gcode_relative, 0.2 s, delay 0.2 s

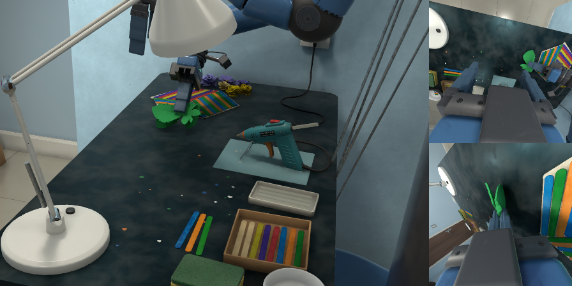R 501 -26 48, 0 70 -71, 0 -71 -70, 5. L 530 145 256, 12 -2 -99, 0 -100 2, 94. Camera 197 1105 534, 17 -88 -44, -97 -22 6

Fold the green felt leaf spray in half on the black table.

T1 G91 G1 X0.4 Y-3.2 Z-8.3 A-6.1 B0.0 C0.0 S0.0
